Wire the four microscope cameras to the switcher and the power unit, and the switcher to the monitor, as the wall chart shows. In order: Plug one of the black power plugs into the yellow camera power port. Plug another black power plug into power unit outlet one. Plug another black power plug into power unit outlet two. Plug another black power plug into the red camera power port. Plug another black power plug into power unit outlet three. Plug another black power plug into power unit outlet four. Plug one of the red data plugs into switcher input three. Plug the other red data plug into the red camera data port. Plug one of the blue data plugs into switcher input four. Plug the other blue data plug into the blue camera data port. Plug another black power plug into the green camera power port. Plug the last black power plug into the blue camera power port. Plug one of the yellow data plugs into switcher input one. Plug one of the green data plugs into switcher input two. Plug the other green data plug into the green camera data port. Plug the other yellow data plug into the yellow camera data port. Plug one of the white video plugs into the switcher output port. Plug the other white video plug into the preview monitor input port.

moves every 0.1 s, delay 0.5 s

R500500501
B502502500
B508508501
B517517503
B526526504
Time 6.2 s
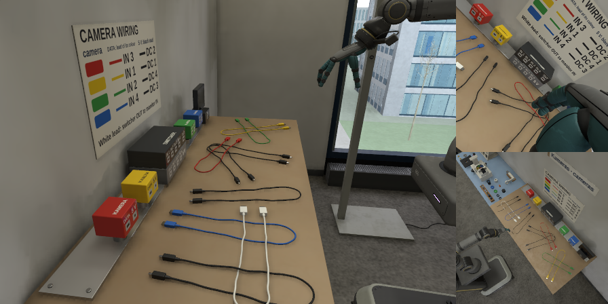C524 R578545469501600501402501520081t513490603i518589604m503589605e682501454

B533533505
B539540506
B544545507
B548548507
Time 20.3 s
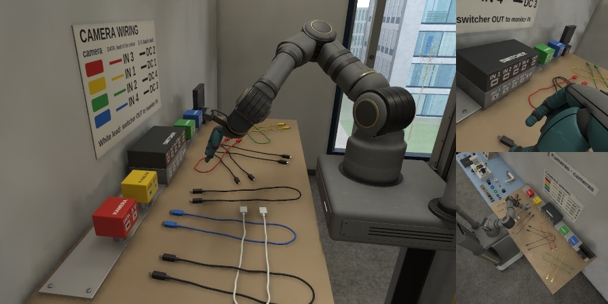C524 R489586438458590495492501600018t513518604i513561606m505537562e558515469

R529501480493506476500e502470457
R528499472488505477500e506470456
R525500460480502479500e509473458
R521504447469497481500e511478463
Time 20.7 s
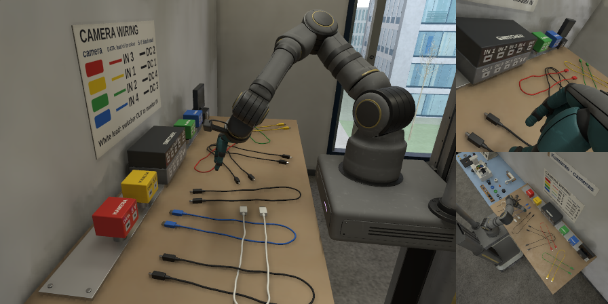C524 R496591436478597497493502600018t513518604i513561606m505537562e556508461

R513508434458491486500e511483470
R500507426450485495500e511487476
R483500426447483507500e510490481
R464490434450484521500e510491484
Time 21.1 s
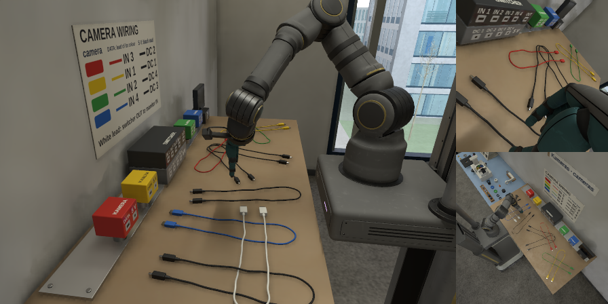C524 R504593431500600492499508600018t513518604i513561606m505537562e557501451

R448481449458488533500e510492486
R439477468468495541500e509493488
R442482487479503541500e505496490
R452494503489510537500e501498493
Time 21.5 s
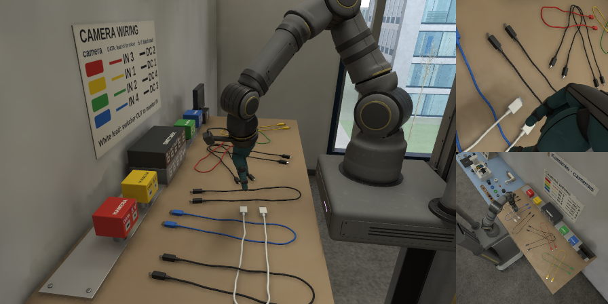C524 R510595408520585452495550587018t513518604i513561606m505537562e561495439

R465508518499515530500e497501495
R474514532508519524500e496501494
R478512546517522520500e498500492
R480504556524523518500e501498490
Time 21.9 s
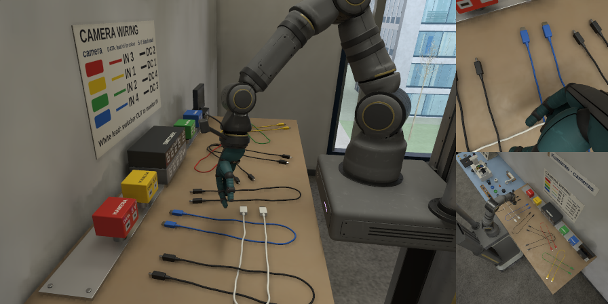C524 R495590390506561421465576555018t513518604i513561606m505537562e563492435

R484496563529524514500e505496488
R490490566532523509500e508495487
R499487564531523504500
R507487559529521499500
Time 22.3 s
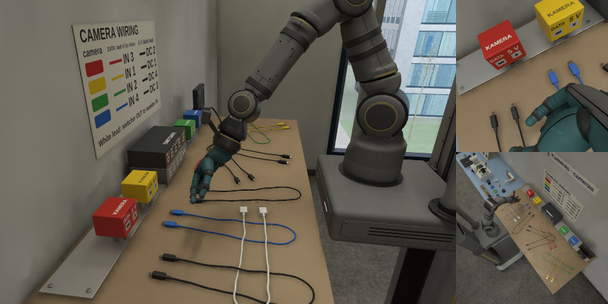C524 R483590395475555420451563560018t513518604i513561606m505537562e562492433

R515489552526520495500
R519491545522518492500
R521493537518515491500
R521495529514512490500e505498493
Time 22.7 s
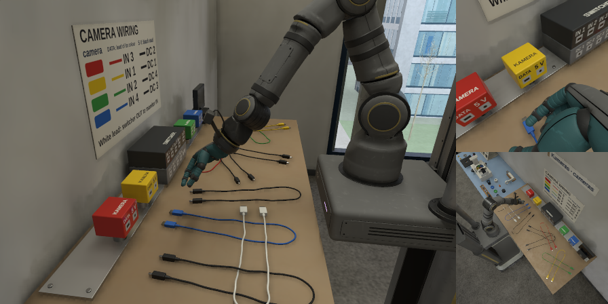C524 R477589411452566443458539582018t513518604i513561606m505537562e564491430

R518497522511510491500
R514498514507507493500
hold
R504500504502502498500
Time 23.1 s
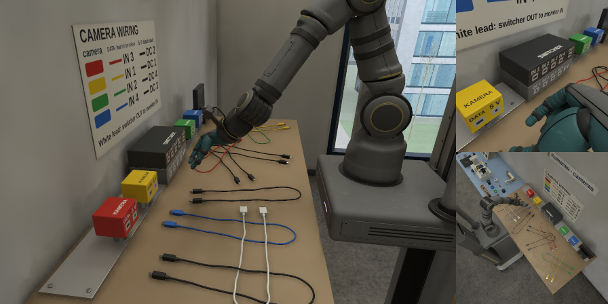C524 R480585431444580478480512597018t513518604i513561606m505537562e567490427

hold
hold
R500500501
hold
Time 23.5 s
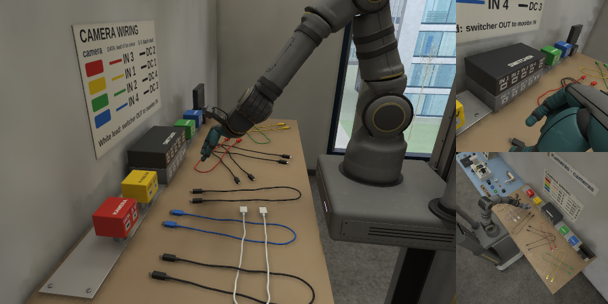C524 R486584438450586493490502600018t513518604i513561606m505537562e569489425

hold
R499506501
R497513502
R494523503
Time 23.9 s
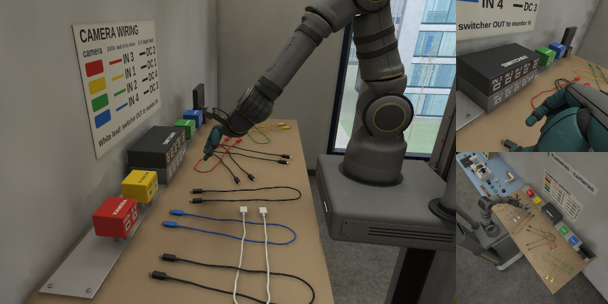C524 R487584438451587495492501600018t513518604i513561606m505537562e568489425

R492532504
R491538504
R491541504
R491542503
R491543503
R491544503500499500500
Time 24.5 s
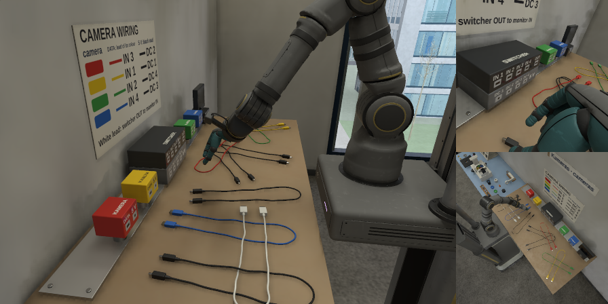C524 R486588439451587495492501600018t513518604i513561606m505537562e566490426

R492543503
R493540503
R495535502
R497528502
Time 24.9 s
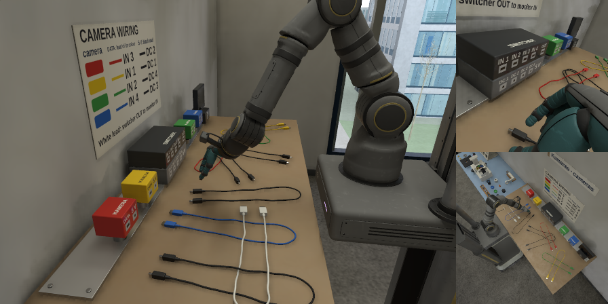C524 R483600440451587495492501600018t513518604i513561606m505537562e555496427

R498520501
R499512501
hold
hold
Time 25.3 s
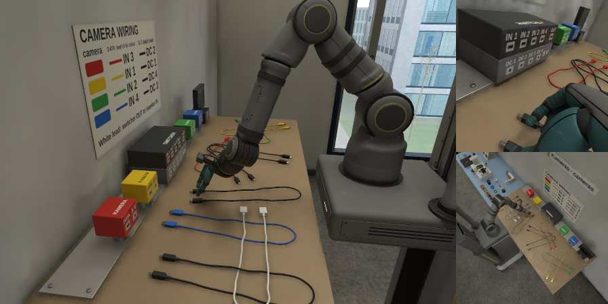C524 R481613441451587495491501600018t513518604i513561606m505537562e544505428

hold
hold
hold
hold
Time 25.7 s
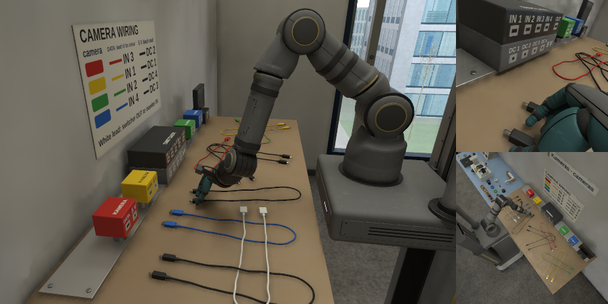C524 R480620441451587495491501600018t513518604i513561606m505537562e539510428

hold
hold
hold
R500501499500501500500
R500503498
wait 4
Rt500504500i500494500
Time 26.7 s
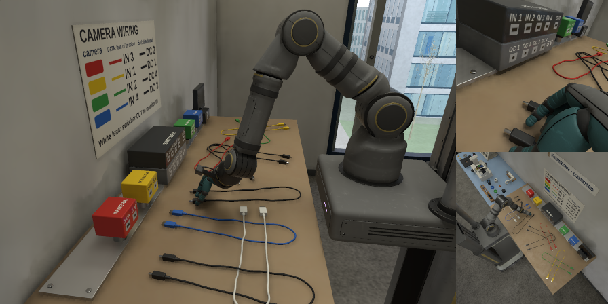C524 R480620441451587495491501600018t513518604i513561606m505537562e538511428

hold
Rt500505500i500494500
Rt499504500i500494500
Rt499504500i500494500
Rt499504500i500493499
Rt499504500i500493499
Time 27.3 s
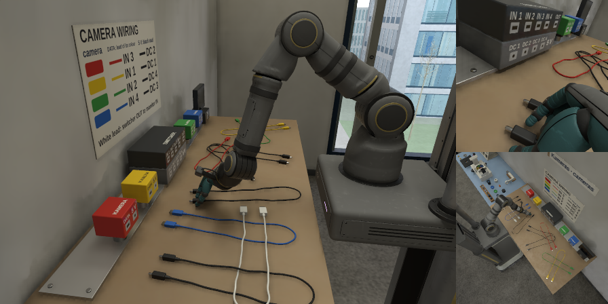C524 R480621440451587495492501600015t513520604i513559606m505537562e538511428

Rt499505500i500494500
Rt499501500i500497500
Rt501516494i503485493m500500499
R499498501t503530485i506472483m500500497
